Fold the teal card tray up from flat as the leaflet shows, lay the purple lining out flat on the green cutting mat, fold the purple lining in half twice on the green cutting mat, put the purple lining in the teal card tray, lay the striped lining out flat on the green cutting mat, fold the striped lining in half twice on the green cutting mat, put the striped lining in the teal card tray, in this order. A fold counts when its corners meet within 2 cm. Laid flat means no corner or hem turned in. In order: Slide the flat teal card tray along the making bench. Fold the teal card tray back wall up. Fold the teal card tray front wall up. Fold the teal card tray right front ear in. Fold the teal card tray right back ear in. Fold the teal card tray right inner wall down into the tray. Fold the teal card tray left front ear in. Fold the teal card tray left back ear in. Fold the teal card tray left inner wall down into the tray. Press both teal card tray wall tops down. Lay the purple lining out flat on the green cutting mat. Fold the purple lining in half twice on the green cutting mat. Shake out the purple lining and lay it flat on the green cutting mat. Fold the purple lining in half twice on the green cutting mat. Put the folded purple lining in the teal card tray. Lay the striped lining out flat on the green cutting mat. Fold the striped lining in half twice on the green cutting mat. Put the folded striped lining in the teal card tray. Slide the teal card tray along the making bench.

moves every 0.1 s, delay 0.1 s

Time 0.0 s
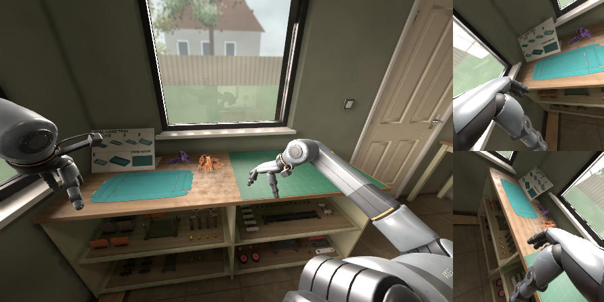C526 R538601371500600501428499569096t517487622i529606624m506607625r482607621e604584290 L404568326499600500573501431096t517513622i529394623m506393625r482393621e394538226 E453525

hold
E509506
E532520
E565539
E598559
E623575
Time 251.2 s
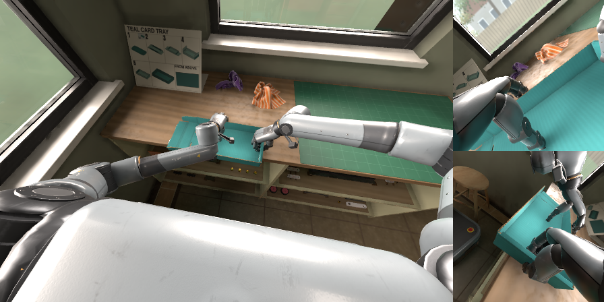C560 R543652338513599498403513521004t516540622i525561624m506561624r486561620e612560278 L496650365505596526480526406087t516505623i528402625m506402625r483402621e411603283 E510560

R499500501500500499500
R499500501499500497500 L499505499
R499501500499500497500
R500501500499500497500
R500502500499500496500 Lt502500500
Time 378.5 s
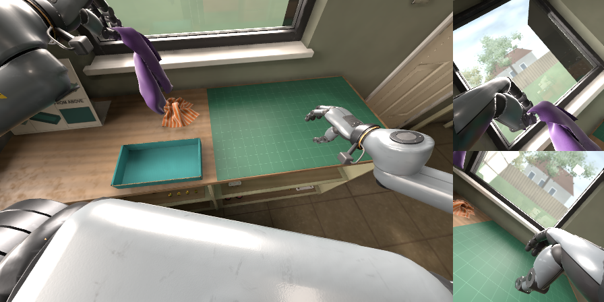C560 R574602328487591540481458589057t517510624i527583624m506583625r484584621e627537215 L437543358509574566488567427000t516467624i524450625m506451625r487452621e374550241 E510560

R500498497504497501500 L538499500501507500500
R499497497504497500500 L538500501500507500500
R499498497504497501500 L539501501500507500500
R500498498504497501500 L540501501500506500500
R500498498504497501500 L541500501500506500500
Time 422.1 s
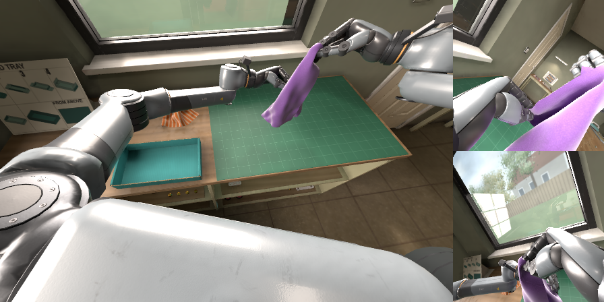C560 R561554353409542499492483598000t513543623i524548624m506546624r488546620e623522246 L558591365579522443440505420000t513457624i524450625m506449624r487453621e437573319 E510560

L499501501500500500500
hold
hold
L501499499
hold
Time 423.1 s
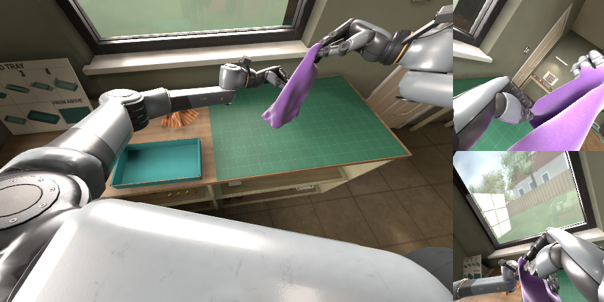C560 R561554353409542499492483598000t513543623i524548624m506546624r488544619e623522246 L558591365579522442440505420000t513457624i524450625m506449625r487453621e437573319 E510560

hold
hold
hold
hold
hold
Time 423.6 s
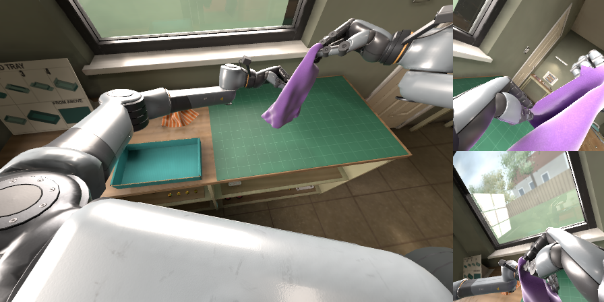C560 R561554353409542499492483598000t513543623i524548624m506546624r488544619e623522246 L558591365579522442440505420000t513457624i524450625m506449625r487453621e437573319 E510560

hold
hold
hold
hold
hold
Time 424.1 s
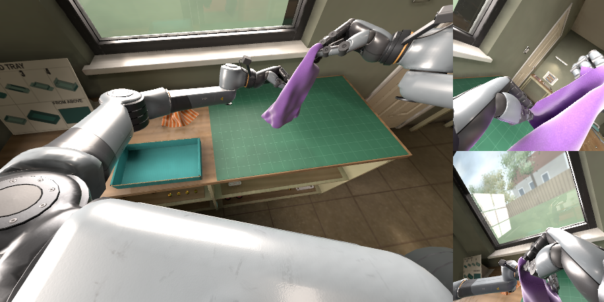C560 R561554353409542499492483598000t513543623i524548624m506546624r488544619e623522246 L558591365579522442440505420000t513457624i524450625m506449625r487453621e438573319 E510560

hold
hold
hold
hold
hold
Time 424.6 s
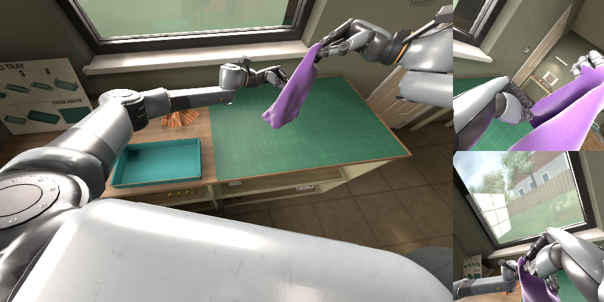C560 R561554353409542499492483598000t513543623i524548624m506546624r488544619e623522246 L558591365579522442440505420000t513457624i524450625m506449625r487453621e437573319 E510560

hold
hold
hold
hold
hold
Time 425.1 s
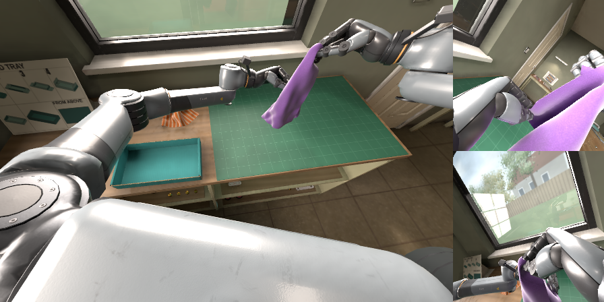C560 R561554353409542499492483598000t513543623i524548624m506546624r488544619e623522246 L558591365579522442440505420000t513457624i524450625m506449625r487453621e437573319 E510560

hold
hold
hold
hold
hold
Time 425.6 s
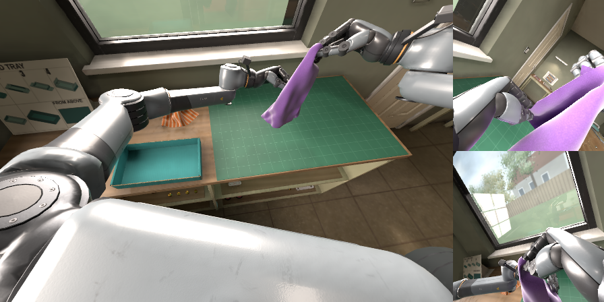C560 R561554353409542499492483598000t513543623i524548624m506546624r488544619e623522246 L558591365579522442440505420000t513457624i524450625m506449625r487453621e437573319 E510560

hold
hold
hold
hold
hold
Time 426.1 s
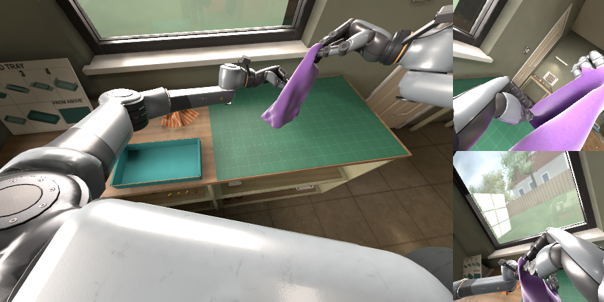C560 R561554353409542499492483598000t513543623i524548624m506546624r488544619e624522246 L558591365579522442440505420000t513457624i524450625m506449625r487453621e438573319 E510560

hold
hold
hold
hold
hold
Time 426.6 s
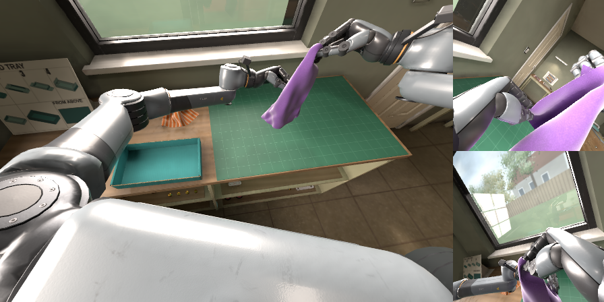C560 R561554353409542499492483598000t513543623i524548624m506546624r488544619e623522246 L558591365579522442440505420000t513457624i524450625m506449625r487453621e437573319 E510560

hold
L500500500
hold
hold
hold
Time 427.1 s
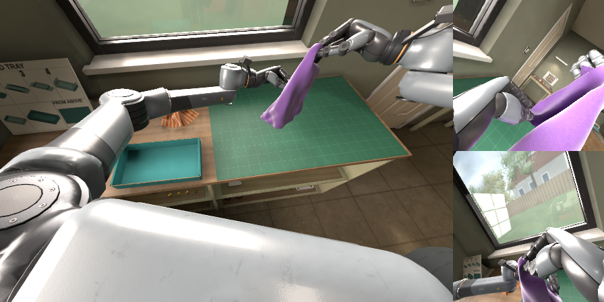C560 R561554353409542499492483598000t513543623i524548624m506546624r488544619e624522246 L558590365579522443440505420000t513458624i524450625m506449625r487453621e438573319 E510560

hold
L500500500
L497501500
hold
hold
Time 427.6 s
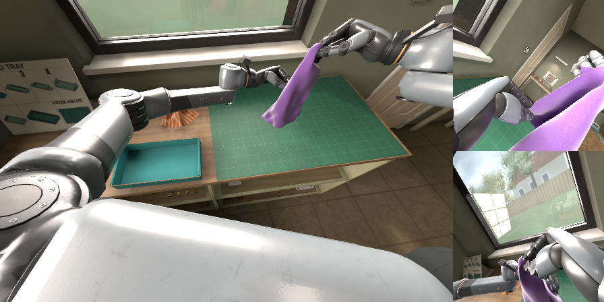C560 R561554353409542499492483598000t513543623i524548624m506546624r488544619e623522246 L558591365579522443440505420000t513457624i524450625m506449625r487453621e437573319 E510560

L499500500
hold
L499501499
L500500500
hold
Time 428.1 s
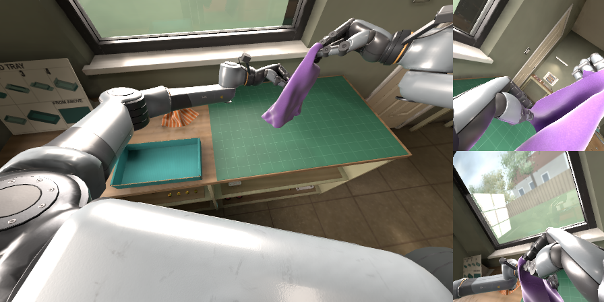C560 R561554353409542499492483598000t513543623i524548624m506546624r488544619e624522246 L558590366579522442440505420000t513457624i524450625m506449625r487453621e438572319 E510560

L498500499
L499500500
L498500501500500500500
hold
L498501500
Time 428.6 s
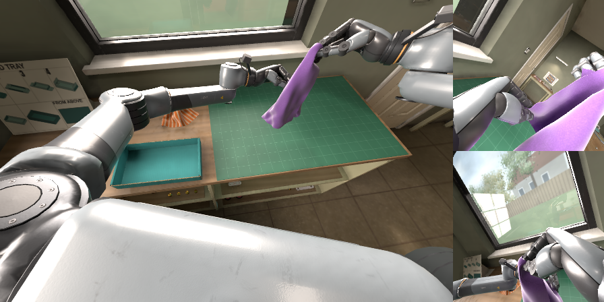C560 R561554353409542499492483598000t513543623i524548624m506546624r488544619e624522246 L558590366579522442440505420000t513457624i524450625m506449625r487453621e438572319 E510560

L499500501
L500500500
hold
L498502499
hold
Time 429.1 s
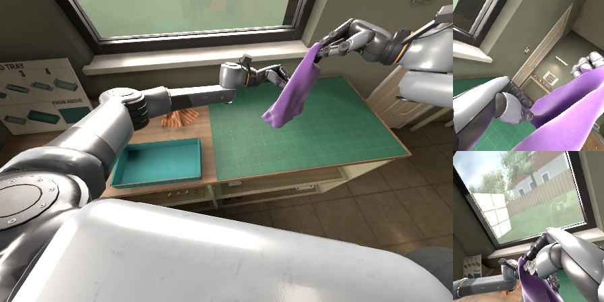C560 R561554353409541499492483598000t513543623i524548624m506546624r488544619e623522246 L558590366579522443440505420000t513457624i524450625m506449625r487453621e438572319 E510560

L498502499
hold
L498502500
hold
L499500501
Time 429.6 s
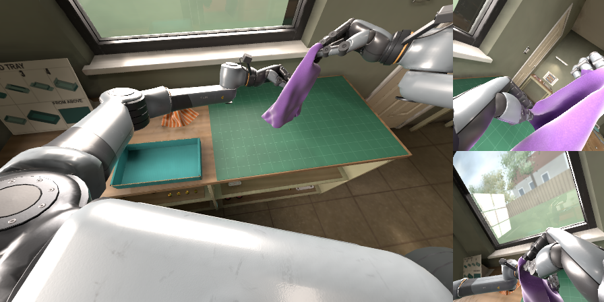C560 R561554353409541499492483598000t513543623i524548624m506546624r488544619e623522246 L558590366579522443440505420000t513457624i524451625m506449625r487453621e438572319 E510560

hold
hold
L501500500
hold
L501501499
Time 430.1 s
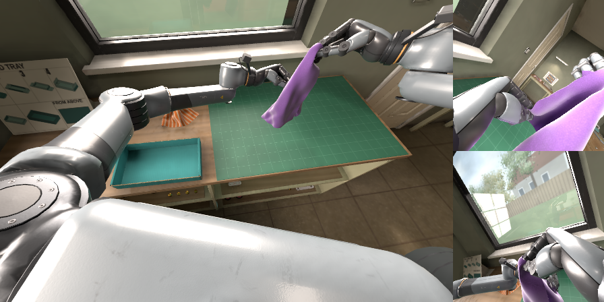C560 R561554353409542499492483598000t513543623i524548624m506546624r488544619e623522246 L558590366579522443440505420000t513457624i524451624m506449625r487453621e438572319 E510560

hold
hold
hold
hold
hold
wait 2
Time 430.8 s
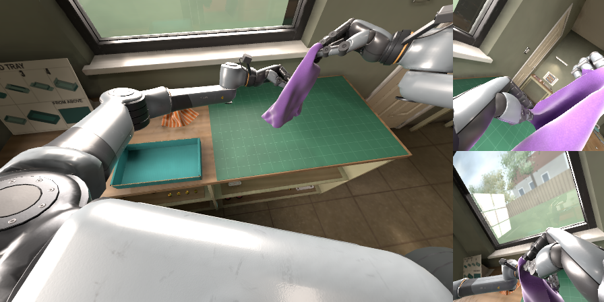C560 R561554353409542499492483598000t513543623i524548624m506546624r488544619e623522246 L558590366579522442440505420000t513457624i524451624m506448625r487453621e438572319 E510560

R500500500 L499499500
R501501501500501499500 L498499501501499501500
R501501502500501498500 L497500502502498502500
R501501502501501498500 L496500502502498503500
R501501502501501498500 L495500503502498503500
R501502502500502497500 L495500503502498502500
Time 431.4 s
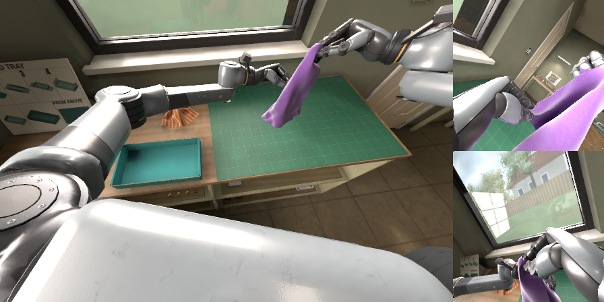C560 R561555354410544501493482598000t513543623i524548624m506546624r488544619e623522246 L557590367579526445442505419000t513457624i524451624m506449625r487453621e437571319 E510560

R501502503500502497500 L496500503502498502500
R501502503501501498500 L495500503502498503500
R502502503501501497500 L495500503503498503500
R502502503501502497500 L495499503503498503500
R501502503501502497500 L496498503502498503500
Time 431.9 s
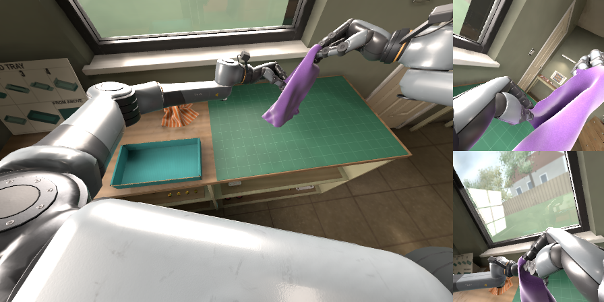C560 R562556356413549505495481598000t513543623i524548624m506546624r488544619e623521246 L554590369580533450445506417000t513457624i524451625m506449625r487453621e433568319 E510560

R501502503500502497500 L495499504502497503500
R501502503500502497500 L495500503503497503500
R501502503501502498500 L495500503503498503500
R501502503501501498500 L496499503502498503500
R501502503501501497500 L497499503502498503500
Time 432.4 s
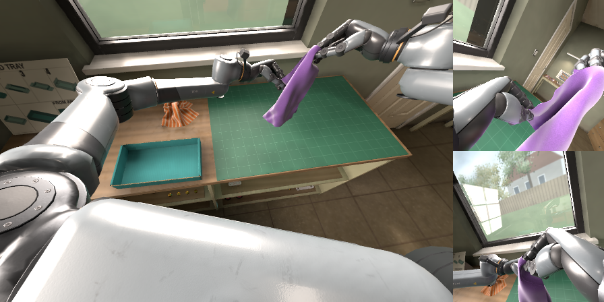C560 R563558358415552508497481598000t513543623i524548624m506546624r488544619e623521247 L552590371580539455449507414000t513457624i524451625m506449624r487453621e431565320 E510560

R501502502500502497500 L496499503503498502500
R501502502500502497500 L495500503503498502500
R501502503501502497500 L495500503502498503500
R501502503501501497500 L496499503502498503500
R501503503501501497500 L496499503502498503500
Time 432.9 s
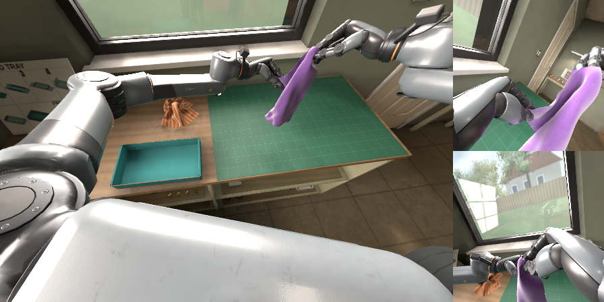C560 R564559360419557511499480598000t513543623i524549624m506546624r488544619e623521247 L549590373580545460452508413000t513457624i524451625m506449624r487453621e428561320 E510560

R502503503501502497500 L496499503503497503500
R501502503500502498500 L496499503503497503500
R501502503500502498500 L496500503502498503500
R501502503501502497500 L496499503502498503500
R501503503501502497500 L496499503503498503500
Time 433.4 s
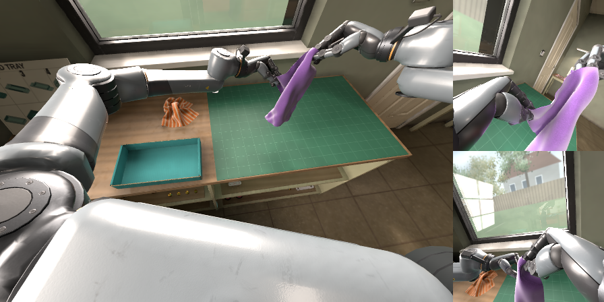C560 R565561362422560514501479598000t513543623i524549624m506546624r488544619e623521248 L547590375579550465455509411000t513457624i524451625m506449624r487453621e427558320 E510560

R501503503501502497500 L496500503503498503500e498487501
R501503503500501497500 L495499503503497503500
R501502504500501497500 L495499503503497504500
R501503504501502497500 L496500503502498504500
R501504504501502497500 L496499503502498503500
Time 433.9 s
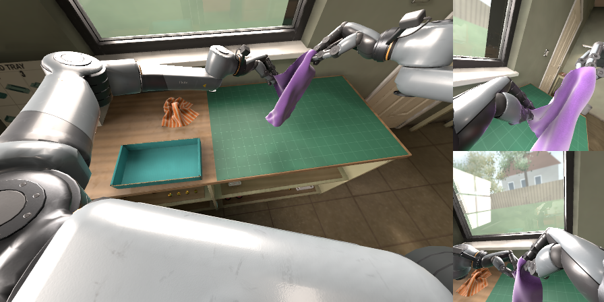C560 R565563364426565517502478597000t513543623i524549624m506546624r488544619e622520249 L545590377577557472459511410000t513457624i524451625m506449624r487453621e425553320 E510560

R501503503501502497500 L496499503503497503500
R501503503501502497500 L496498503503497503500
R500503503500502497500 L496498503503498503500
R501503504500502497500 L496498503503498503500
R501503504501502497500 L496499503502497503500
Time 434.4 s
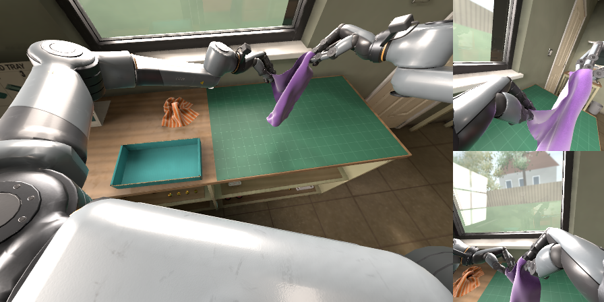C560 R566565366430568520505476597000t513543622i524549624m506546624r488544619e622520250 L543589379575562478462514408000t513457624i524451625m506449624r487453621e424548320 E510560

R501504504501502497500 L496499503502497504500
R500504503501502497500 L496498503503498504500
R500503503501502497500 L497498503503498503500
R500504503500501497500 L497499502502498503500
R500504504500501497500 L496498502502498503500
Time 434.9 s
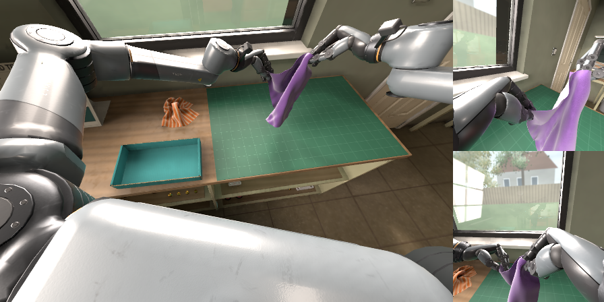C560 R566567368435572524507474596000t513543622i524548624m506546624r488544619e622520251 L540589381572568485466516407000t513457624i524451625m506449624r487453621e424541320 E510560

R500503504501502497500 L496498503503497503500
R501503503501502497500 L497499503503497503500
R500503503501502497500 L497498503503498503500
R500503503501502498500 L497499503502498503500
R500504504500502498500 L497498503502498503500
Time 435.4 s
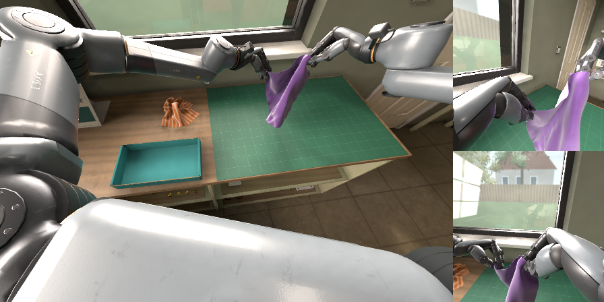C560 R567569370439575527508473596000t513543622i524549624m506546624r488544619e621520252 L539588382569572491469519407000t513457624i524451625m506449624r487453621e425537319 E510560

R500505504500502497500 L497499502502498503500e500493499
R499504504501501497500 L497498502503497503500
R499504503501501497500 L496500502503497504500
R500503503501502497500 L497498502503498503500
R500503504501502497500 L498498502502498503500
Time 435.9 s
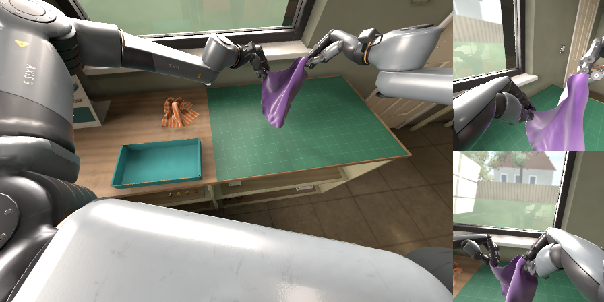C560 R567572372444578529510471595000t513543622i524549624m506546624r488544619e621521254 L537588384565576498472521406000t513457624i524451625m506449624r487453621e425533319 E510560

R500504504500502497500 L497499502502497503500
R500504504500502498500 L498498502503498503500
R499503503501501498500 L497498502503498503500
R500503503501501497500 L497498502502498503500
R500504503500502497500 L497499502502497503500
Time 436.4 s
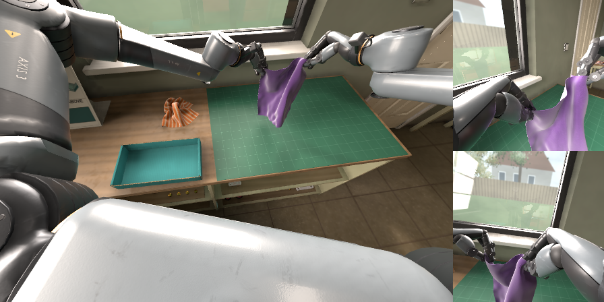C560 R567574374448580531511470595000t513543622i524549624m506546624r488544619e621521256 L535587385561579504475524406000t513457624i524451625m506449624r487453621e426529318 E510560

R500504504500502497500 L498498502502497503500
R500504504501502497500 L498499502502498503500
R500504504501502497500 L498498503503498503500
R499504504 L498499502503498503500
R499503504501501498500 L498497502502498503500
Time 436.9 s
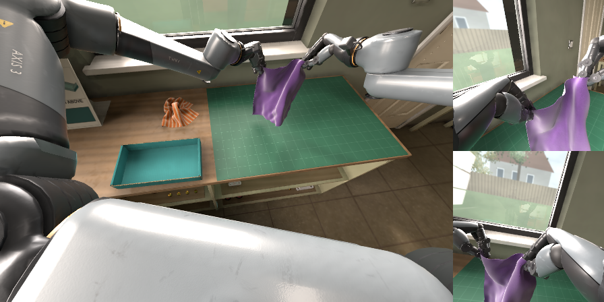C560 R567576377454582534512468594000t513543622i524549624m506546624r488544619e620521258 L534587387557582510477527406000t513457624i524451625m506449625r487453621e428524318 E510560

R499504503501502497500 L498498502502498503500
R499504503501502497500 L498498502503498503500
R499504504500502497500 L498499502502498503500
R500504504500501497500 L498498502502498502500
R500503504501501498500 L498498502502497502500
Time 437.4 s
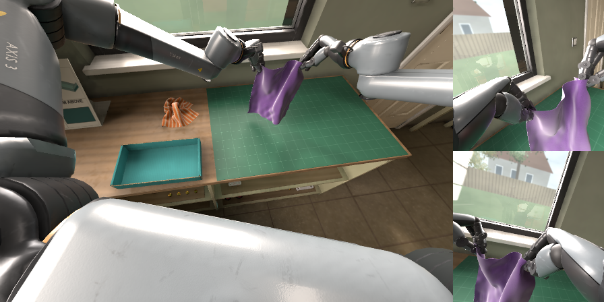C560 R567578379459584536514467593000t513543622i524549624m506546624r488544619e619522261 L533586388552584515479529407000t513457624i524451625m506449625r487453621e430521317 E510560

R499504504501502498500 L498498502502497503500
R499504503501502497500 L498498502503498503500
R499504503 L498498502503498503500e501499499
R499504504500501498500 L497498503502498503500
R499504504500502497500 L498498503502498503500
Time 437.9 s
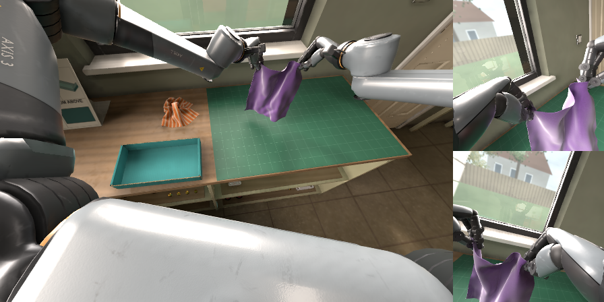C560 R567581381464585538515465593000t513543622i524549624m506546624r488544619e618523264 L531584390547586521482533407000t513457624i524451625m506449625r487453621e432518316 E510560

R499503503501502497500 L499498502502498503500e501499500
R499503503501502497500 L499498501502498503500
R499503503 L498498501502498502500
R499503504500501498500 L499498502503498502500
R499504504500501497500 L499499502503498503500
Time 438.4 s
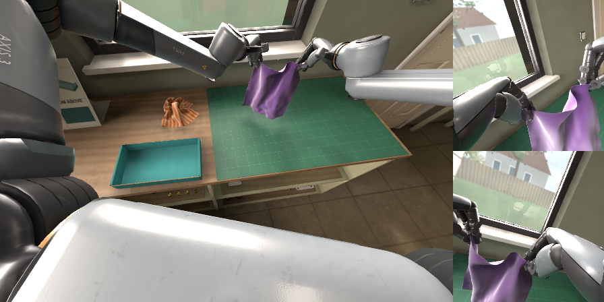C560 R566582383468586540516463592000t513543622i524549624m506546624r488544619e617523266 L530583391543587526484535408000t513457624i524451625m506449625r487453621e433517316 E510560

R498504503501501498500 L499499502502498503500
R499503502501502498500 L499499501501498502500
R499503502 L499499501501499501500
L499499500501499501500
hold
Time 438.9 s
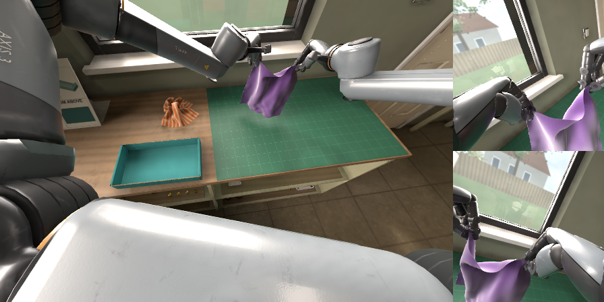C560 R566584385472587541516462591000t513543622i524549624m506546624r488544619e615523268 L530583392539587530485538409000t513457624i524451625m506448625r487453621e434516316 E510560

hold
hold
hold
L500500500
hold
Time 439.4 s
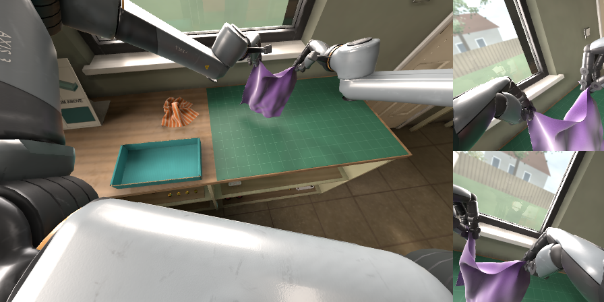C560 R566584385472587541516462591000t513543622i524549624m506546624r488544619e615523268 L530583392538587530485538409000t513457624i524451625m506448625r487453621e435515316 E510560

hold
hold
hold
hold
hold
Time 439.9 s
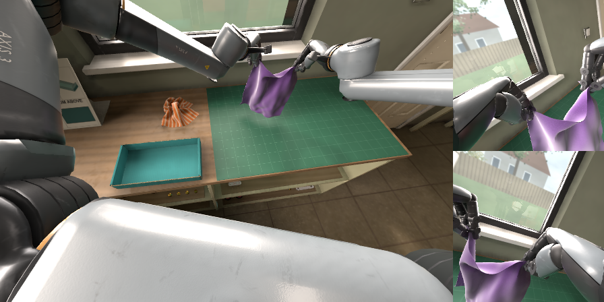C560 R566584385472587541516462591000t513543622i524549624m506546624r488544619e616523268 L530583392538587530485538409000t513457624i524451625m506448625r487453621e435515316 E510560

hold
hold
hold
hold
hold
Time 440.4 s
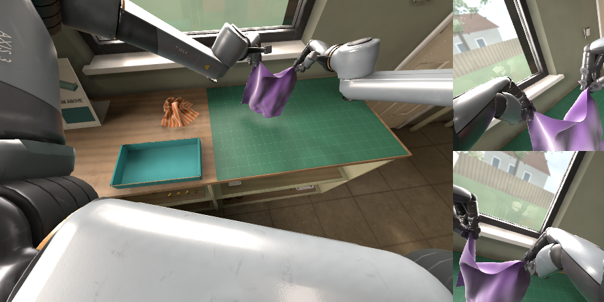C560 R566584385472587541516462591000t513543622i524549624m506546624r488544619e616523268 L530583392538587530485538409000t513457624i524451625m506448625r487453621e435515316 E510560

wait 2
R501500501 L500500501
R502500502 L500500503
R502500504 L499501504
R502501505500500499500 L499501505
R503501505 L499501505
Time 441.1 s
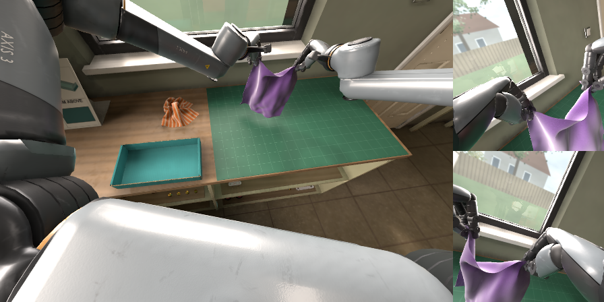C560 R567584386472587541516462591000t513543622i524549624m506546624r488544619e615524269 L529583393538587530485538409000t513457624i524451625m506448625r487453621e435516316 E510560

R503501504 L499501505500500501500
R503500504500501499500 L499501505
R503500505 L499501505
R502500505 L499501505
R502501505 L498501506501499501500
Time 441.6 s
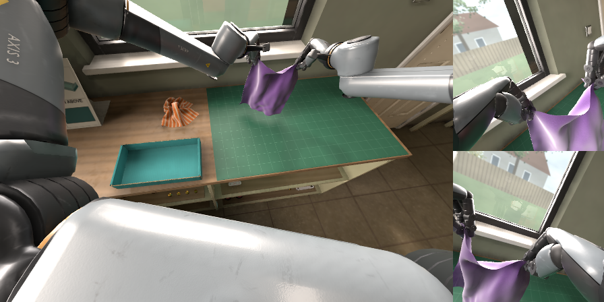C560 R568585389474587541516462591000t513543622i524549624m506546624r488544619e614524271 L529584396537588530485538409000t513457624i524451625m506448625r487453621e436517317 E510560

R503501505 L498501505
R503501504500500499500 L499501505
R503501504 L499500505e504498500
R503500505 L499500506500500501500
R502501505 L499501505
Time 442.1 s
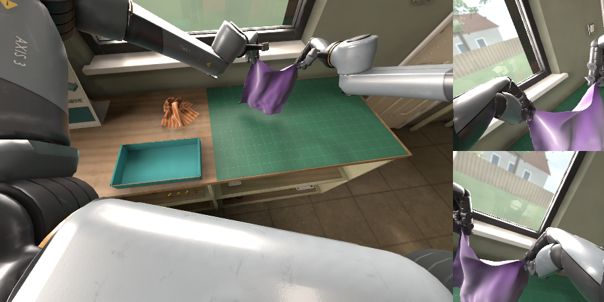C560 R570586391475588541516462591000t513543622i524549624m506546624r488544619e613525272 L528584400536588531485538409000t513457624i524451625m506448625r487453621e438517317 E510560

R502501504500501499500 L499501505
R503501504 L499500505
R503500504 L499501505
R502500503 L499501504
hold
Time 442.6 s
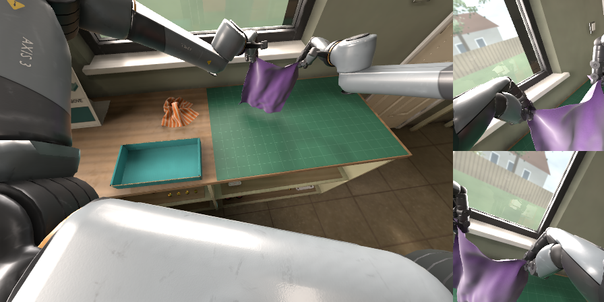C560 R571586394476588541516462591000t513543622i524549624m506546624r488544619e612525274 L528585402536588531485538409000t513457624i524451625m506448625r487453621e439518318 E510560

hold
R500500500
hold
hold
hold
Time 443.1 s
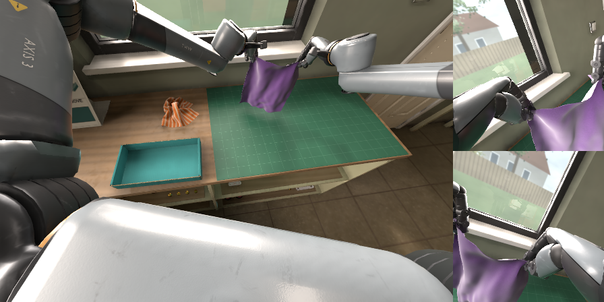C560 R571586394476588541516462591000t513543622i524549624m506546624r488544619e612525274 L528585403536588531485538409000t513457624i524451625m506448625r487453621e439518318 E510560

hold
hold
hold
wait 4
R499503497 L499503497
R499507493 L499507494
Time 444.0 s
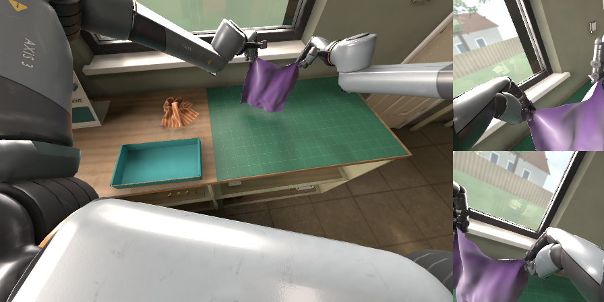C560 R571586394476588541516462591000t513543622i524549624m506546624r488544619e612525274 L528585403536588531485538409000t513457624i524451625m506448625r487453621e439518318 E510560

R499510491 L498509492
R498510491 L498510491
R499511490 L498512489501500500500
R499512489501500500500 L498513489
R498514488e506509494 L498513488
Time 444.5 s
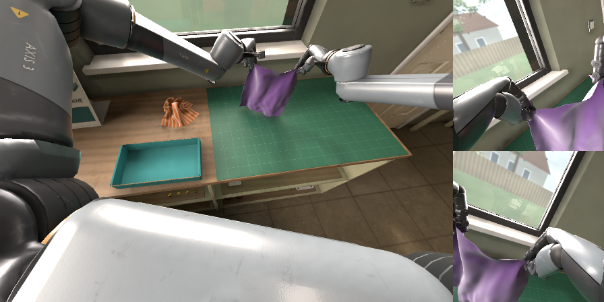C560 R571591390476588541516462591000t513543622i524549624m506546624r488544619e615529272 L527590398536588531485538409000t513457624i524451625m506448625r487453621e436521318 E510560

R498515487501500500500 L498513488501500500500
R498514487 L498514487e497505501
R498514487501500499500 L497515487501500501500
R498514487 L498514486501500501500
R498515486 L497514486501499500500e492513502
